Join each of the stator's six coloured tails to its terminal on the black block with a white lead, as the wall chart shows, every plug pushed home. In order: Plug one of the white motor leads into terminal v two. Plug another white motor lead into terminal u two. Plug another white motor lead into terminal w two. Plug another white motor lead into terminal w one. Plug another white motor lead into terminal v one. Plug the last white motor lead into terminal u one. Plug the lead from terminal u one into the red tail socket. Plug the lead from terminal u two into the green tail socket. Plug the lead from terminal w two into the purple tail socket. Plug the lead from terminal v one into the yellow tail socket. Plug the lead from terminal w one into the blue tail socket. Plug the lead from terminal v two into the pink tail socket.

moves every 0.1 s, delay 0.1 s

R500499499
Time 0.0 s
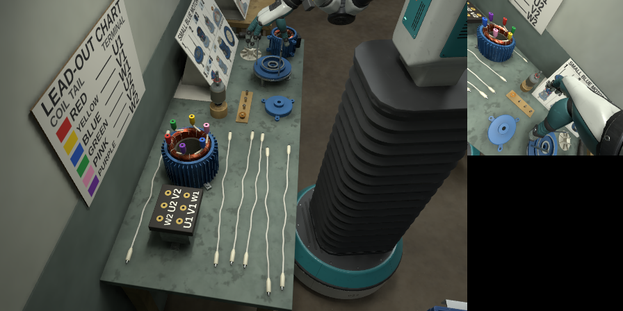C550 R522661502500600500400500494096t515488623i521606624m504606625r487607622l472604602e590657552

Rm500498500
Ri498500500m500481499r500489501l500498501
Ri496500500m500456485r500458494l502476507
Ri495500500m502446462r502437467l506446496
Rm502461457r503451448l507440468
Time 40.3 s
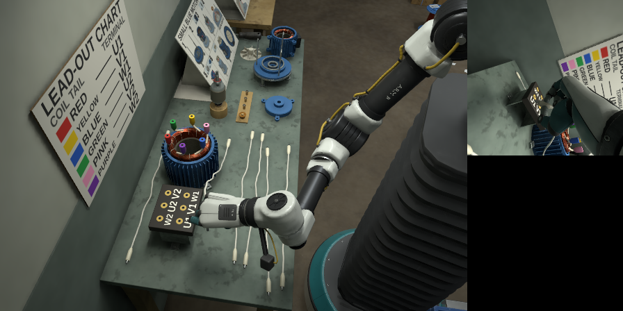C550 R477690361462580546407466484001t518534606i518556608m507545563r490543556l478542552e566664407

R487496514512493504500
R487495514512493503500
R487495515512493503500
R486495515512493504500
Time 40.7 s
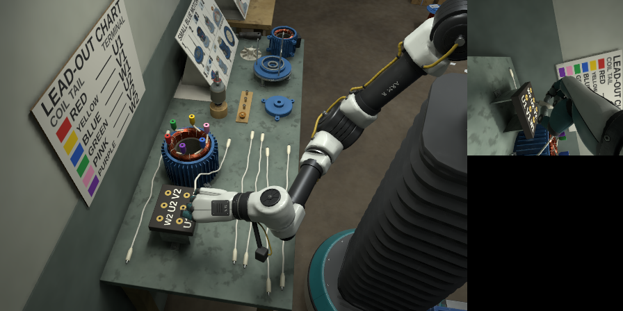C550 R470689367454570554411465470001t518534606i518556608m507545563r490543556l478542552e563662412

R486496515512493504500
R486496515513494503500
R485496514513494503500
R485496513512493504500
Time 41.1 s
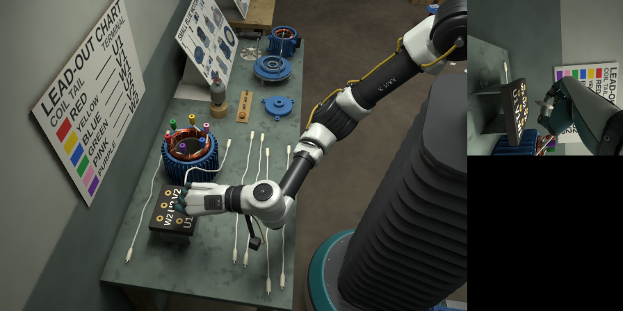C550 R464687374446558561416468456001t518534606i518556608m507545563r490543556l478542552e560660417

R486496514512493504500
R487495515512493503500
R487495515512493503500
R487496515512493503500
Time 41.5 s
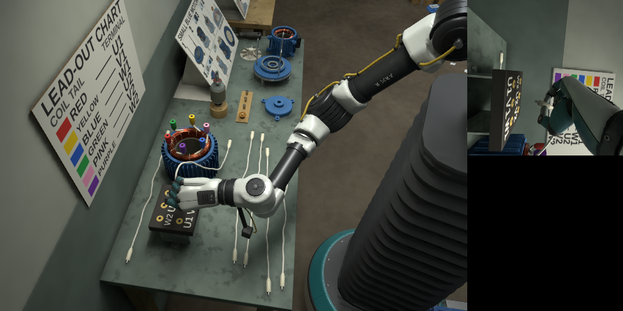C550 R458686380438545564422473444001t518534606i519556608m507545563r490543556l478542552e558657422

R486497515512493503500
R486497515512493503500
R487496515511494503500
R489496512509495503500
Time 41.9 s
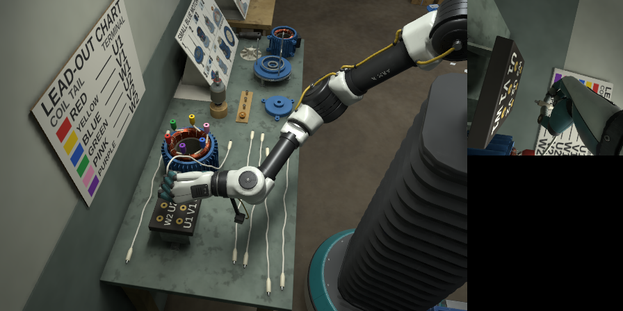C550 R452685385431533564428479434001t518534606i519556608m507545563r490543556l478542552e555654428

R492496508507496502500
R496497505505497501500
R499497502
R500498500
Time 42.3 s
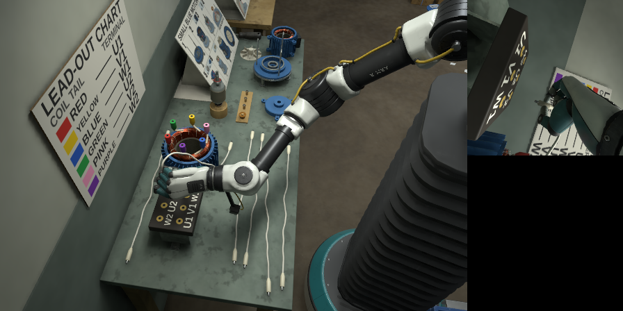C550 R448684389426524563433484427001t518534606i519556608m507545563r490543556l478542552e553651431

hold
hold
hold
hold
hold
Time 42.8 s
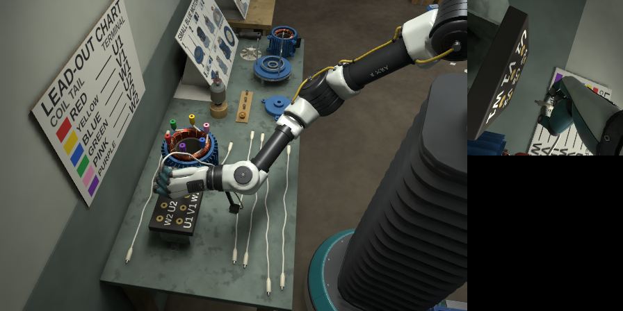C550 R448684389426524563433484427001t518534606i519556608m507545563r490543556l478542552e553651431

hold
R501499500
R502501500501500500500
R502504500502500499500t499505497l500500499
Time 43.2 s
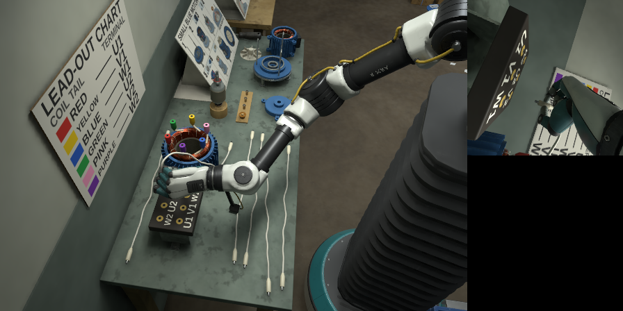C550 R448684389426524563433484427001t518534606i519556608m507545563r490543556l478542552e553651431

R502506499502500499500
R502508499503501499500
R502511499503501498500
R502511499503500498500
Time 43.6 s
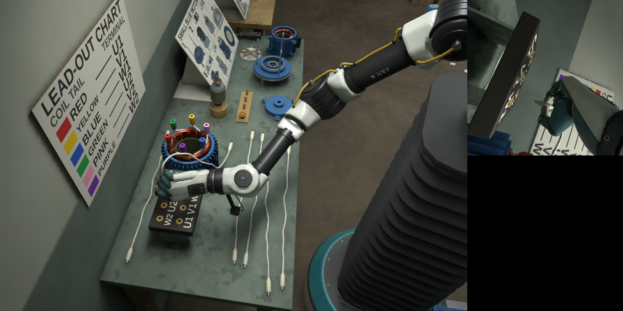C550 R448687389427523564432488428001t517535606i519556608m507545563r490543556l478542551e554652429

R502511500
R502510501
R502510501501500500500
R501509500
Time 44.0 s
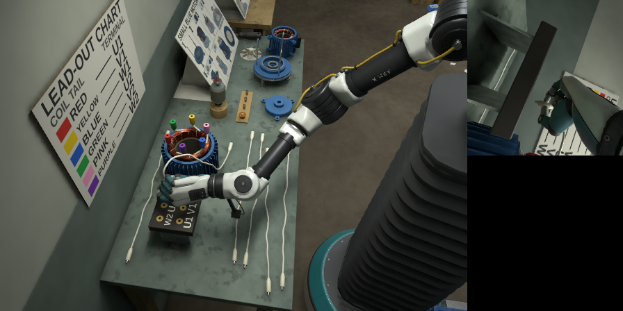C550 R449692389427523565432490427001t517535606i519556608m507545563r490543556l478542551e555654427

R500506499
R500503499
R501501500
R501500500
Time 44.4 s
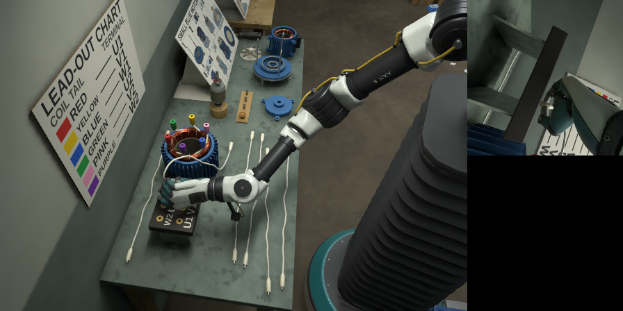C550 R449695389427522565432491427001t517535606i519556608m507545563r490543556l478542551e556655425

hold
hold
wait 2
R501499499
R501500499
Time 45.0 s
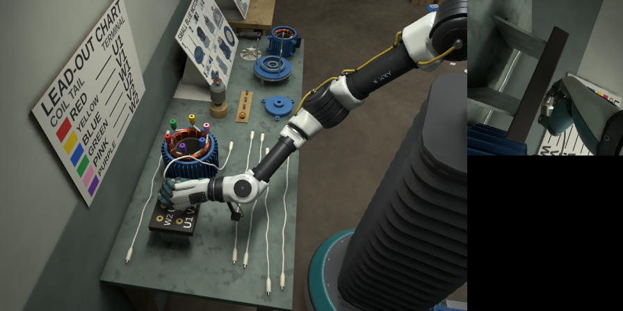C550 R449695390427522565432491427001t517535606i519556608m507545563r490543556l478542551e556655425

hold
R501500500
R501500500
R501500500
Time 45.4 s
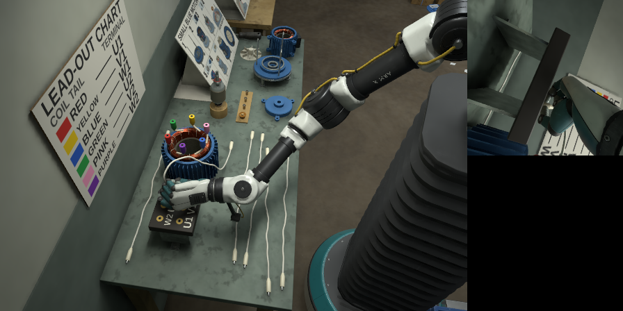C550 R449696389427522565432491427001t517535606i519556608m507545563r490543556l478542551e556656424

R501500500
R501501500
Rt500506497i501493496
Rt501507497i502492496
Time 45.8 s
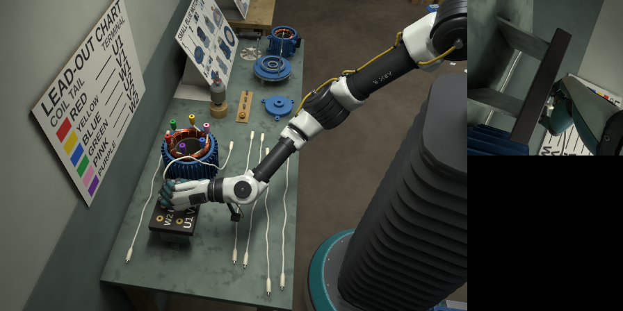C550 R448696390427522565432491427001t516535606i518556608m507545563r490543556l478542551e556656424

Rt502508496i502491495
Rt502509495i502490494
R501500500t502510494i501489493
Rt502511494
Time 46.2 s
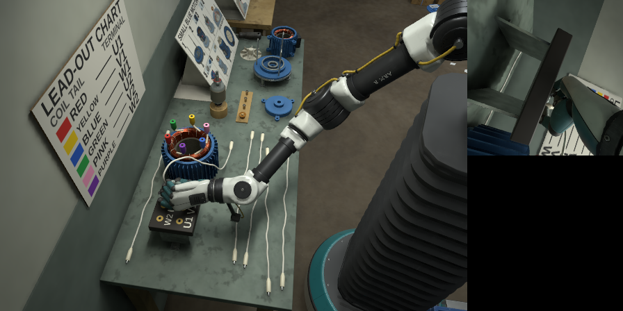C550 R448697390427522565432491427000t516535606i519556608m507545563r490543556l478542551e556656424

hold
Rt503510495i496492495
Rt504508496i495494497
Rt505507497i497494497
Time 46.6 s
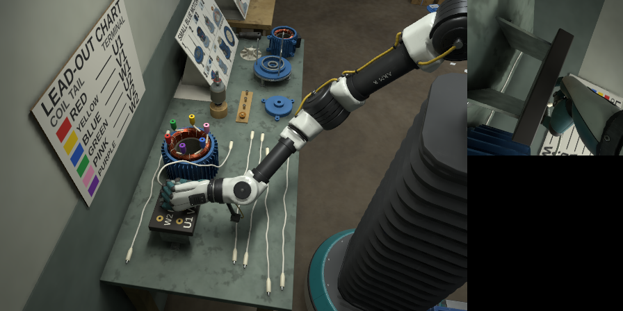C550 R448697390427522565432491427000t514536605i523554607m507545563r490543556l478542551e556656424

Ri502492496
Rt504509495i502491495
Ri502490494
R500499499t503511494i501489494
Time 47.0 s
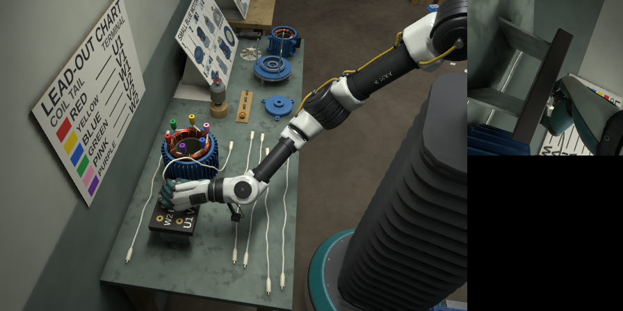C550 R449697390427522565432491427000t516535606i519556608m507545563r490543556l478542551e556656424

hold
R500500499
R500500498t504511494
hold
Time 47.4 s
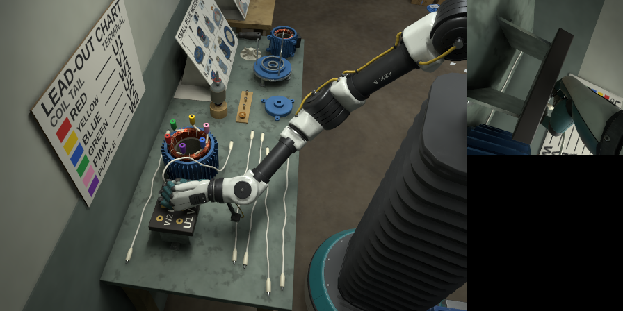C550 R449697390427522565432491427000t516535605i519556608m507545563r490543556l478542551e556656424

R501501499
R501501499
hold
hold
